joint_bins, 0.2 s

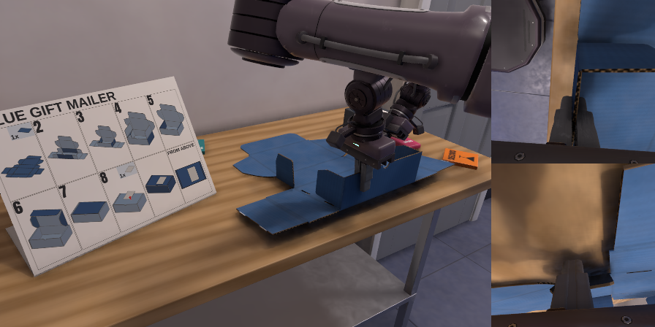R joints 78 26 -109 35 -50 54 36, 632 -184 21, -1 69 -72, -98 15 16, 0. L joints 96 32 -107 110 -67 2 78, 428 65 88, 1 -14 -99, 100 3 1, 2. Torso joints 778. Base. Camera -60 627 498, 77 -43 -46, -49 -87 1

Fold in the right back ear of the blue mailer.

128 129 130 130 127 125 128 0 117 126 122 121 136 119 121 0 128 128 128 128
